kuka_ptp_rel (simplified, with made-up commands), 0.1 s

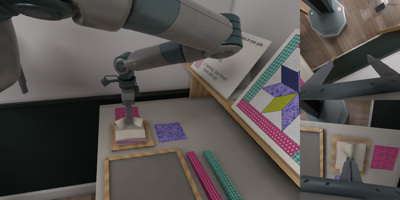R joints 65 49 -104 118 -122 70 -30, 449 -249 86, 1 0 -100, 96 29 1, 4. L joints 26 43 -34 128 56 -115 55, 443 276 193, 0 0 -100, 0 100 0, 128. Torso joints 857. Base. Camera -222 -438 598, 85 13 -51, 15 -99 1

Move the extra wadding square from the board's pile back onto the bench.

R: PTP_REL {A1 1.36, A2 0.01, A3 0.63, A4 0.35, A5 1.67, A6 0.98, A7 -0.38}
R: GRIP(2.8)
